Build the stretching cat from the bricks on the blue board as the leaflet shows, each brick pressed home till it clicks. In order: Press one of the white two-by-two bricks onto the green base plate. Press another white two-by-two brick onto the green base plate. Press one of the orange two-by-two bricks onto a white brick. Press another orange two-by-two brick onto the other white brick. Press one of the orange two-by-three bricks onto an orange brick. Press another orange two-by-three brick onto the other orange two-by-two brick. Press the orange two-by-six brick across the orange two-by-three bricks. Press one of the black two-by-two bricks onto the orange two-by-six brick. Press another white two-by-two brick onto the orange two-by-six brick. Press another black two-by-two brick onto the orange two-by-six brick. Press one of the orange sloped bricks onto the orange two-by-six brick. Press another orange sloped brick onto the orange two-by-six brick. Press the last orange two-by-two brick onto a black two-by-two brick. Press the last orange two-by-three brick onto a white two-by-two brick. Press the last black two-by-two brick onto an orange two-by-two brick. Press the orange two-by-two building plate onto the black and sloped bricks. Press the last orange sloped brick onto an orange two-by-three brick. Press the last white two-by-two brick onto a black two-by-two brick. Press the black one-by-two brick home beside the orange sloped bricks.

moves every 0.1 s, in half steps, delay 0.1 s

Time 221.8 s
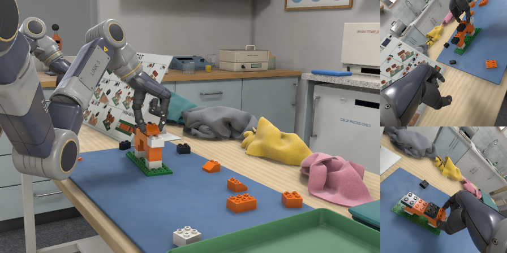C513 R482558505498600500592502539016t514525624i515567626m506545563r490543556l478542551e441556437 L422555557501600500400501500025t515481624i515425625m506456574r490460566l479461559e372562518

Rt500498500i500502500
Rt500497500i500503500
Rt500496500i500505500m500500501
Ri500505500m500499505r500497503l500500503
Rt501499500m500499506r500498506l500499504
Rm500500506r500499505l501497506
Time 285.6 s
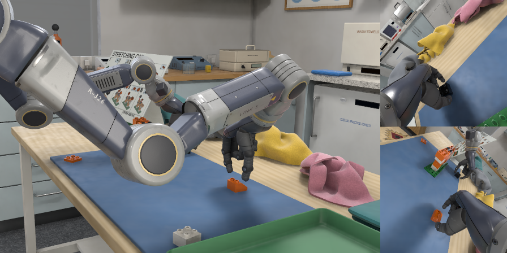C513 R531573469500600500453500588025t515519625i515575626m507543575r490540566l479539559e488546407 L503578538500600501404500473025t515481624i515425625m506456574r490460566l479461559e403551528

hold
hold
Lt500496500i500503500
Lt500488500i500511500
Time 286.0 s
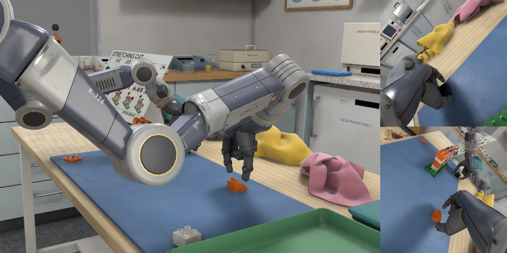C513 R531573469500600500453500588025t515519625i515575626m507543575r490540566l479539559e488546407 L503579538500600501404500473025t515481624i515425625m506456574r490460566l479461559e403551528

Lt500488500
Lt500489500i500511500
Lt500498499i500502499
Lt501494498i501506498m500500498r500500498l500500499
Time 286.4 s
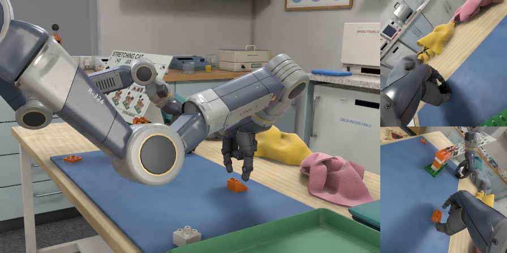C513 R531573469500600500453500588025t515519625i515575626m507543575r490540566l479539559e488546407 L503579538500600501404500473015t515474626i515432626m506456574r490460566l479461559e403551528

Lt501489496i502511496m500500497r500500497l501500497
Lm500500497r500500497
Lt501487497i501512497m500500497r500500497l501499497
Li501511498m500500497r500500497
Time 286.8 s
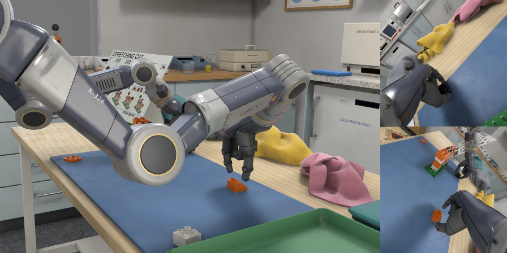C513 R531573469500600500453500588025t515519625i515575626m507543575r490540566l479539559e488546407 L503579538500600501404500473015t515474624i516432625m506456571r490460563l479461556e403551528

Lm500500497r500500497l500500498
Lt501488497m500500497r500500497l500500498
hold
L497496499i502513497m500500497r500499497l500499498
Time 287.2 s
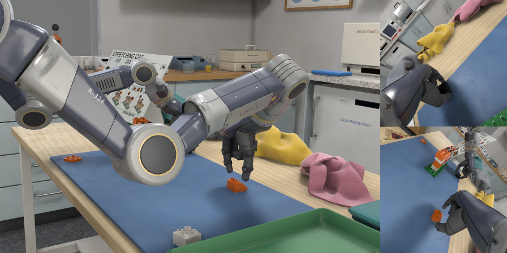C513 R531573469500600500453500588025t515519625i515575626m507543575r490540566l479539559e488546407 L503579538500600501404500473014t515473624i515432626m506456567r490460559l479460554e403551528

L499482498
L499464498m500500497
L498446496i501512497m500499498r500499499l500499499
L498430496
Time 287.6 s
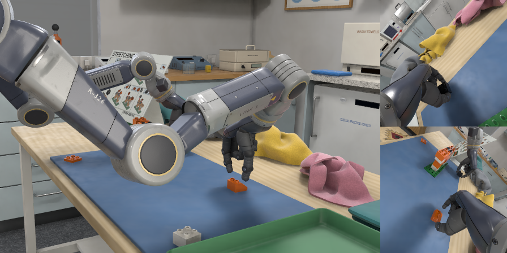C513 R531573469500600500453500588025t515519625i515575626m507543575r490540566l479539559e488546407 L503574538500600501404500473014t515473624i516432626m506456564r490459557l479459552e404550529

L497418497e520462526
L495412498r499499499
L481414497
L464424492500498500500
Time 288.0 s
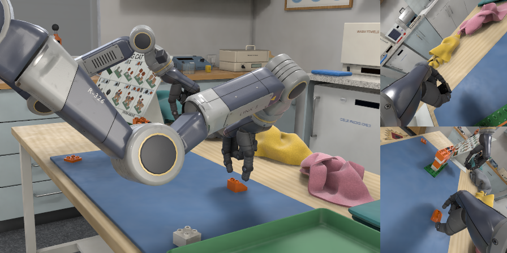C513 R531573469500600500453500588025t515519625i515575626m507543575r490540566l479539559e488546407 L502556538500600501404500472015t515473624i515432625m506455563r490458556l478458551e408543534

L439454486500496500500
L420480477500494500500
L415492472500494500500e452528495
L418496473500494500500
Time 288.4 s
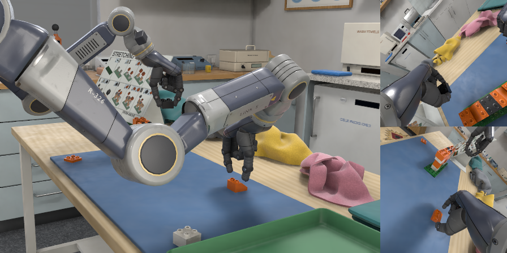C513 R531573469500600500453500588025t515519625i515575626m507543575r490540566l479539559e488546407 L488547534501600501405501469015t515473624i515432625m506455563r490457556l478458551e403544536

L430500476500494500500
L445504481501494502500
L462510489
L477516493
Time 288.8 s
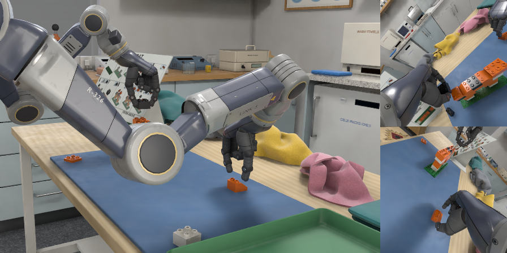C513 R531573469500600500453500588025t515519625i515575626m507543575r490540566l479539559e488546407 L474547529501600502406502465015t515473624i515432625m506455563r490457556l478458551e394549533

L489514496
L495510498
L498508496
hold
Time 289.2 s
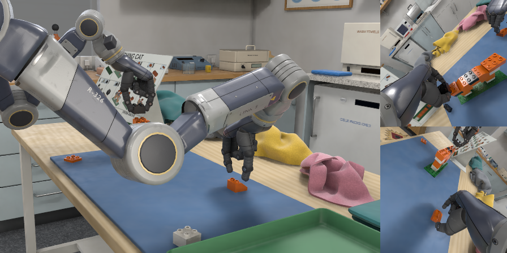C513 R531573469500600500453500588025t515519625i515575626m507543575r490540566l479539559e488546407 L472550529501600502406501465015t515473624i515432625m506455563r490457556l478458551e391552531

hold
hold
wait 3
L500506500
L500512500
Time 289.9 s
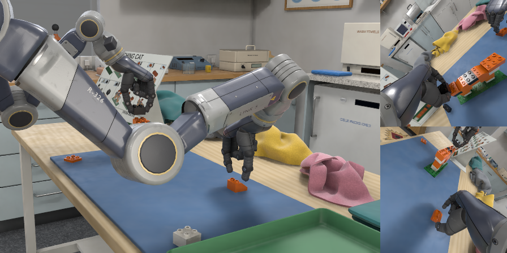C513 R531573469500600500453500588025t515519625i515575626m507543575r490540566l479539559e488546407 L472551529501600502406501465015t515473624i515432625m506455563r490457556l478458551e391553530

L499508498
L499502498
L499502498
L499504498
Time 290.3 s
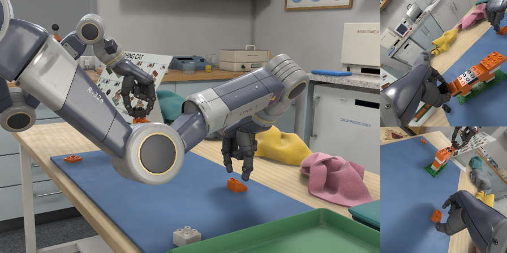C513 R531573469500600500453500588025t515519625i515575626m507543575r490540566l479539559e488546407 L472552529501600502406501465015t515473624i515432625m506455563r490457556l478458551e391554529

L499506498
L501506497e495502502
L501506497
hold
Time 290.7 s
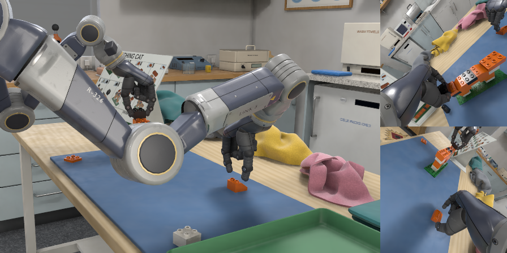C513 R531573469500600500453500588025t515519625i515575626m507543575r490540566l479539559e488546407 L472553529501600502406502465015t515474624i515432625m506455563r490457556l478458551e390554529

hold
hold
L497504499
L497506499
L499508498
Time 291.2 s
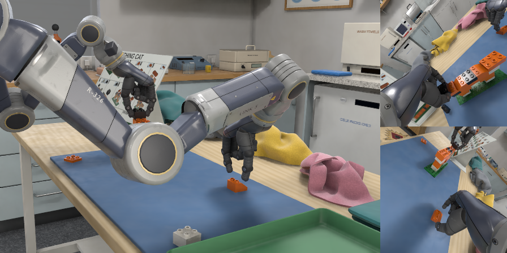C513 R531573469500600500453500588025t515519625i515575626m507543575r490540566l479539559e488546407 L472553529501600502406501465015t515474624i515432625m506455563r490457556l478458551e390554529

hold
L499506498
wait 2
L499500498500500500500
hold
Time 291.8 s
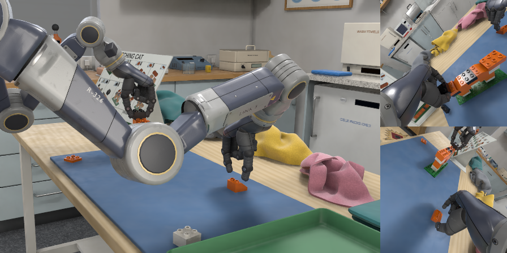C513 R531573469500600500453500588025t515519625i515575626m507543575r490540566l479539559e488546407 L472554529501600502406502465015t515474624i515433625m506455563r490457556l478458551e390554529

hold
hold
L499498498
hold
hold
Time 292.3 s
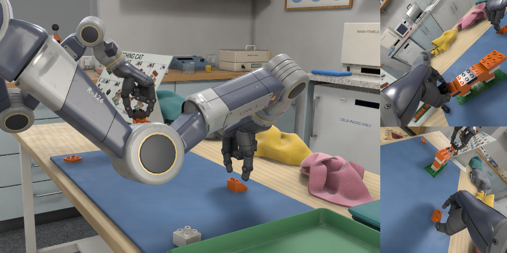C513 R531573469500600500453500588025t515519625i515575626m507543575r490540566l479539559e488546407 L472554529501600502406502465015t515474624i515432625m506455563r490457556l478458551e390554529

hold
Lt501489498
Lt501495499i501505499
Lt500500499i500499500
Lt500501500i500498500
Lt500502500i500497500
Lt500503500i500496500
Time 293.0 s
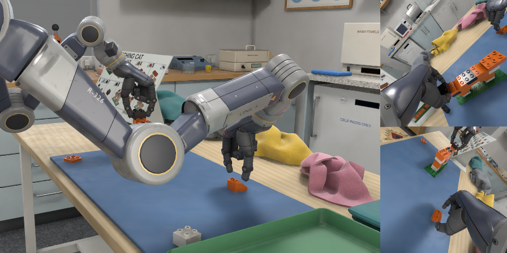C513 R531573469500600500453500588025t515519625i515575626m507543575r490540566l479539559e488546407 L472554529501600502406501465018t514476624i515430625m506455563r490457556l478458551e390554529

Lt500506500i500495500m500501503r500501502l500501502
Lm500501507r500501504l501503503
Lt501503500m500502507r501503505l501502505
Li500499500m500500506r500501506l500501503
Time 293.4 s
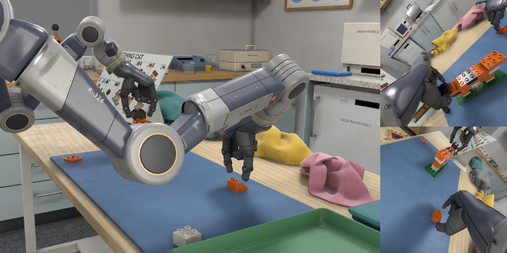C513 R531573469500600500453500588025t515519625i515575626m507543575r490540566l479539559e488546407 L472554529501600502406501465025t514481624i515426625m506456566r490458558l478460553e390554529

Lm500500504l500500502
Lm500499503r500499503l500500502
Lr500500502
Lm500500501r500500502l500500502
Lm500500501
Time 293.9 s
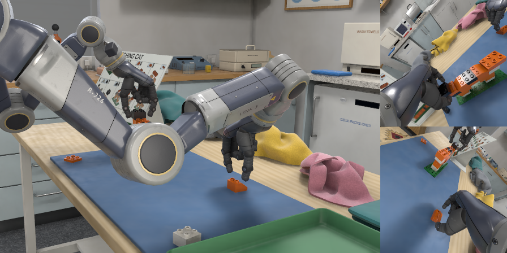C513 R531573469500600500453500588025t515519625i515575626m507543575r490540566l479539559e488546407 L472554529501600502406501465026t515482624i515425625m506457574r490460566l478461558e390554529

Ll500500502
L497492499
L497482499
L489472494500498500500
L475466489500494500500
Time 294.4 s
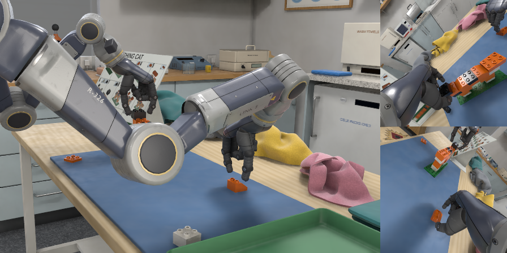C513 R531573469500600500453500588025t515519625i515575626m507543575r490540566l479539559e488546407 L472551529501600502406501465026t515482624i515425625m506456574r490460566l478461560e391553530

L458474484498486501500
L439490477498476501500
L428504475498470501500
L425516474498470501500
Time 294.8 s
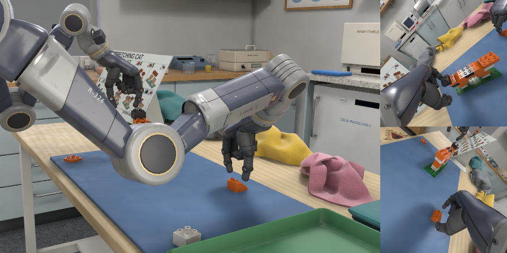C513 R531573469500600500453500588025t515519625i515575626m507543575r490540566l479539559e488546407 L463547525501600501411501455026t515482624i515425625m506456574r490460566l478461560e390554530

L428530475498472501500e458536455
L434542479499472503500
L442544482501474502500
L451542485500478500500
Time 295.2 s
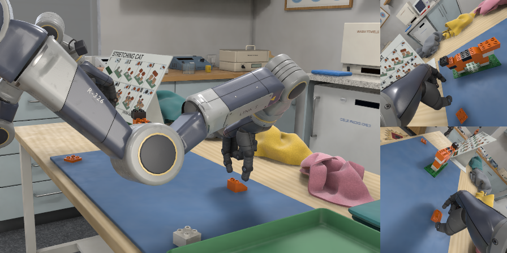C513 R531573469500600500453500588025t515519625i515575626m507543575r490540566l479539559e488546407 L446555520501600500425500434026t515482624i515425625m506456574r490460566l478461560e381562519

L458540484501482502500
L463534486501484502500e470526389
L472522491501488502500
L483514497500490500500
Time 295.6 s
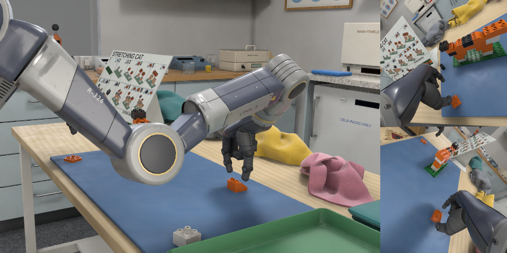C513 R531573469500600500453500588025t515519625i515575626m507543575r490540566l479539559e488546407 L438562517500600500435500424026t515482624i515425625m506456574r490460566l478461560e372571494

L486514498500492500500
L482516495500492500500
L481516493500490500500
L480522494500492500500e442470548
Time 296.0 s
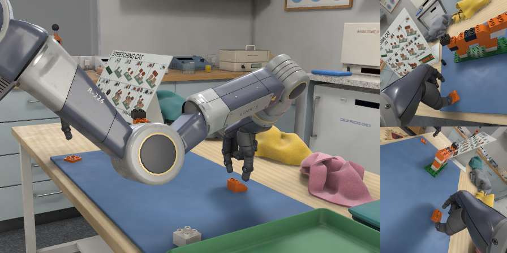C513 R531573469500600500453500588025t515519625i515575626m507543575r490540566l479539559e488546407 L434566516501600501440501420026t515482624i515425625m506456574r490460566l478461560e363569495

L480532494500496500500e427456561
L482536495e433452556
L490534498498498501500e456462539
L496524500
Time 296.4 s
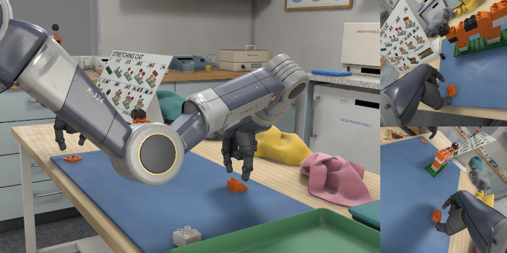C513 R531573469500600500453500588025t515519625i515575626m507543575r490540566l479539559e488546407 L431573516500600501443501418026t515482624i515425625m506456574r490460566l478461560e349560507

L499514498e489486520
L499506498
hold
hold
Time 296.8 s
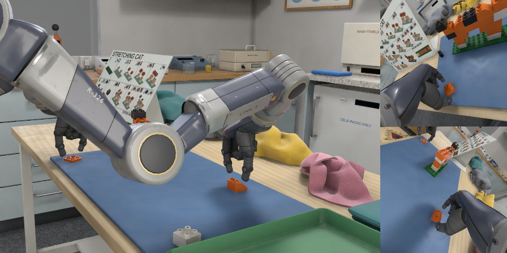C513 R531573469500600500453500588025t515519625i515575626m507543575r490540566l479539559e488546407 L431576516500600500443500418026t515482624i515425625m506456574r490460566l478461560e346556511

hold
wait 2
L498502501e499494507
L498504501
L498506501e495488518
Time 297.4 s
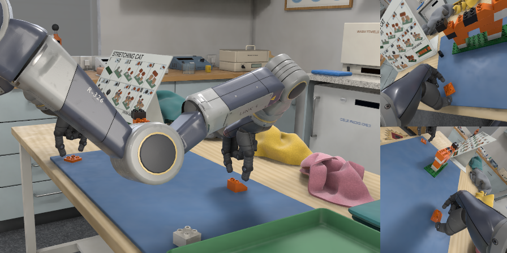C513 R531573469500600500453500588025t515519625i515575626m507543575r490540566l479539559e488546407 L431576516500600500443500418026t515482624i515425625m506456574r490460566l478461560e345556512

L498510501
L500512500e496486520
L500510500
L498510501e497486519
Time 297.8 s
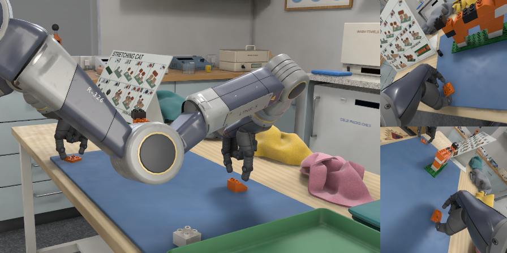C513 R531573469500600500453500588025t515519625i515575626m507543575r490540566l479539559e488546407 L431578516500600500443500418026t515482624i515425625m506456574r490460566l478461560e344553515

L498508501e499486522
L498504501e500488520
L498500501502500499500
hold
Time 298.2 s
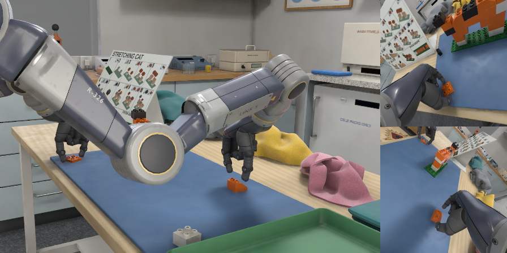C513 R531573469500600500453500588025t515519625i515575626m507543575r490540566l479539559e488546407 L431580517500600500443500418026t515482624i515425625m506456574r490460566l478461560e343550520

hold
L499502498e501494508
L499504498e503488516
Le504488518
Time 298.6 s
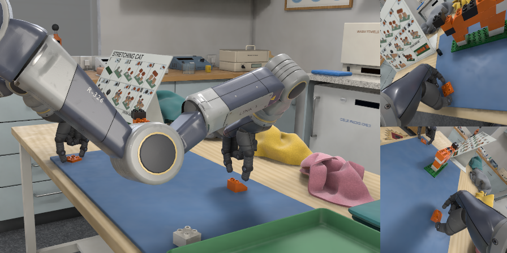C513 R531573469500600500453500588025t515519625i515575626m507543575r490540566l479539559e488546407 L431580517500600501443501418026t515482624i515425625m506456574r490460566l478461560e343549521

L497502499e503490516
hold
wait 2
Lt500492500i500508500
Lt500489500i500512500
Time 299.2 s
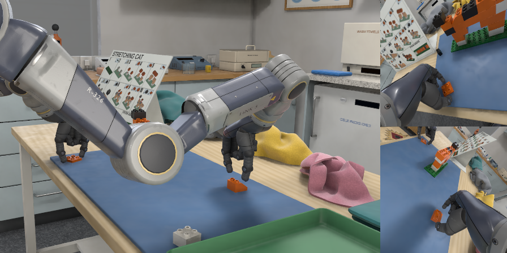C513 R531573469500600500453500588025t515519625i515575626m507543575r490540566l479539559e488546407 L431580517501600501443501418026t515482624i515424625m506456574r490460566l478461560e344547524

Lt500488500i500512500
L497504499t500489500i501512500
Lt500500499i501504499
Lt500496498i501508497m500500498r500500498l501500498
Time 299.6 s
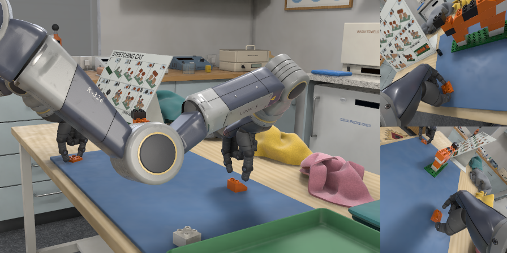C513 R531573469500600500453500588025t515519625i515575626m507543575r490540566l479539559e488546407 L431580517501600501443501418015t515474625i515432627m506456574r490460566l478461560e344547524

Lt500494498i501510497m500500497r500500497
L498502496m500500497r500500497l501500497
L498498496t501493499m500500497r500500497e508496512
L498492496m500500497r500500497l501500497e511490519
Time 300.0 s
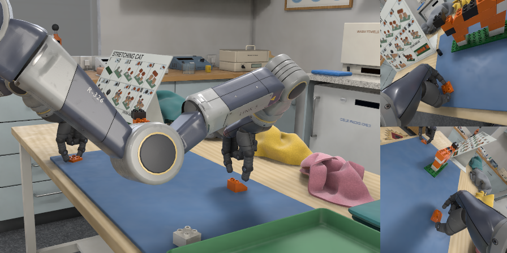C513 R531573469500600500453500588025t515519625i515575626m507543575r490540566l479539559e488546407 L431580517501600501443501418014t515473624i515433626m506456572r490460564l479461558e344547524

L498488496m500500497r500500497e511490519
L499486498t500496499i501506498m500500497r500500497l500500498
L497484499m500500497l500499498
L497488499i500502500m500500497r500499498
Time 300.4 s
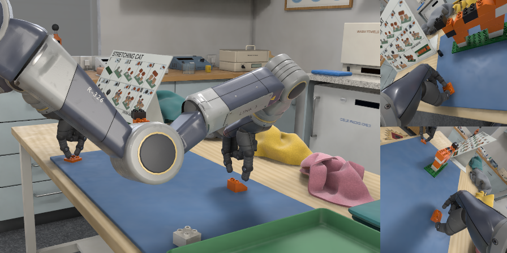C513 R531573469500600500453500588025t515519625i515575626m507543575r490540566l479539559e488546407 L431578517500600501443501418003t516467623i516441624m506456568r490460560l479461554e346545527

L499504498t499500501i499498502m500500508r500500507l500500506
Lt499500502
Li500499501
Lt500499500i500501500r500500501l500500501
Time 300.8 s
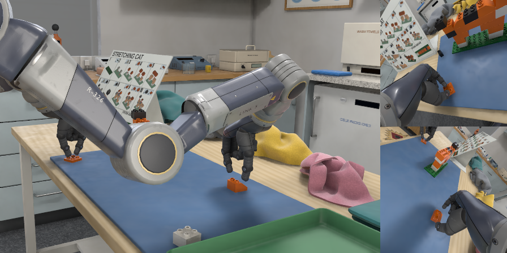C513 R531573469500600500453500588025t515519625i515575626m507543575r490540566l479539559e488546407 L431577517500600501443501418003t515467624i516441625m507457573r490460565l479461558e346545527

Lt501494498i501507498m500500498r500500498l500500498
L499498498t501494498
L499494498t500500499i500499500l500500499
L499492498t500507501i499491501m500500501r500500501l500500501
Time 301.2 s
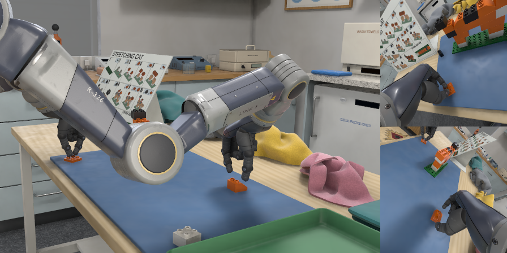C513 R531573469500600500453500588025t515519625i515575626m507543575r490540566l479539559e488546407 L431577517500600501443501418000t516462623i517446624m507456573r490460564l479461558e346545527

L497492499t499519502i498480502r500500502l500500502
L497494499t500521501i499478501m500500502
hold
Lt500508500
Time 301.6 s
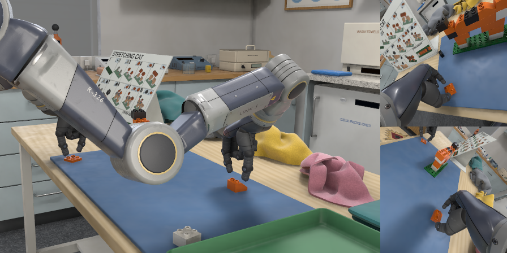C513 R531573469500600500453500588025t515519625i515575626m507543575r490540566l479539559e488546407 L431576517500600501443501418021t515478624i515428626m507456574r490460566l479461559e346545527

hold
hold
hold
Lt500504501i500495501
Lt500512501i500486501
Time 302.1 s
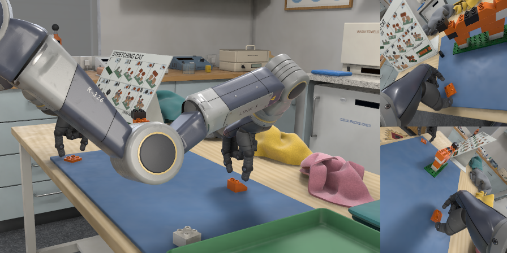C513 R531573469500600500453500588025t515519625i515575626m507543575r490540566l479539559e488546407 L431576517500600501443501418033t515486624i515421625m507456575r490460566l479461560e346545527

Lt500520500i500482500
Lt500521498i500482498
Li500488497
hold
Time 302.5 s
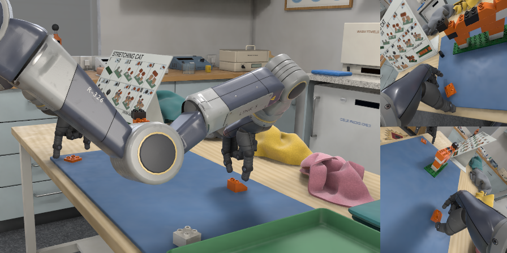C513 R531573469500600500453500588025t515519625i515575626m507543575r490540566l479539559e488546407 L431576517500600501443501418063t515506625i515401626m507456575r490460566l479461560e346545527

hold
hold
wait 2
Lt500488501i500514502
Lt500484500i500518497
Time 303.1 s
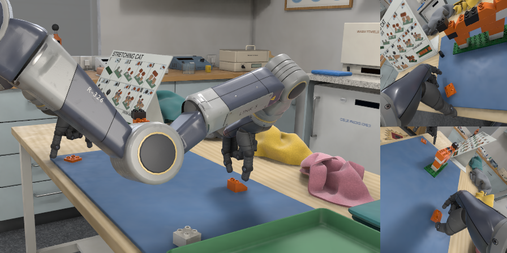C513 R531573469500600500453500588025t515519625i515575626m507543575r490540566l479539559e488546407 L431576517500600501443501418072t515512623i515395623m507456575r490460566l479461560e346545527

Lt500486498i500515495
Lt500490492i501513484
Lt500488484i501511486
Lt500490486i500503493
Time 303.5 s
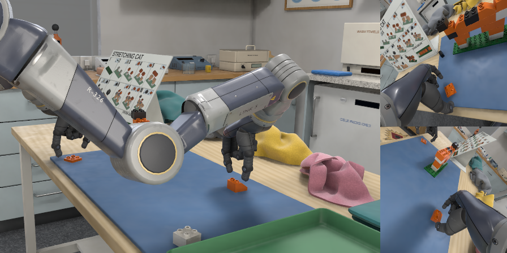C513 R531573469500600500453500588025t515519625i515575626m507543575r490540566l479539559e488546407 L431576517500600501443501418042t515494621i515417617m507456575r490460566l479461560e346545527

Lt500496492i500502498
Lt499500500i500499500
Lt500499501i501503498m500500498r500500499l500500499
Lt500498498i500501499m499500500r499500500l501500500
Lt501499499r499500500
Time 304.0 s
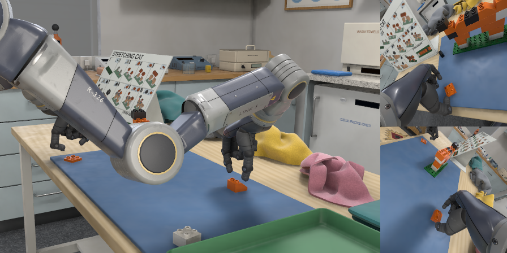C513 R531573469500600500453500588025t515519625i515575626m507543575r490540566l479539559e488546407 L431576517500600501443501418029t515484609i516424608m507456574r490460566l479461559e346545527

Lt501499498m500500501r500500501
Lt500499499
Lt500499499
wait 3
L499504498e502492510
L498508496e503486516
L498510496
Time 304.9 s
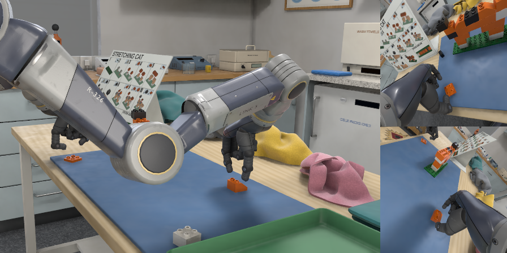C513 R531573469500600500453500588025t515519625i515575626m507543575r490540566l479539559e488546407 L431576517500600501443501418027t516482606i516424608m506456574r490460566l479461560e347545528

L499512498e500490511
L497512499
L499510498
L499510498
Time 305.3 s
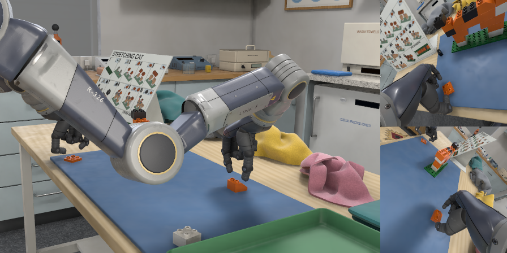C513 R531573469500600500453500588025t515519625i515575626m507543575r490540566l479539559e488546407 L431579517500600501443501418027t516482606i516424608m506456574r490460566l479461560e346542530

L499510498
L497508499
L497508499
L499510498500498500500
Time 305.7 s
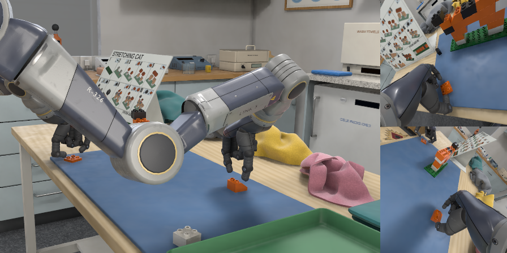C513 R531573469500600500453500588025t515519625i515575626m507543575r490540566l479539559e488546407 L431581516500600501443501418027t516482606i516424608m506456574r490460566l479461560e346542530

L499508498
L498506496
hold
hold
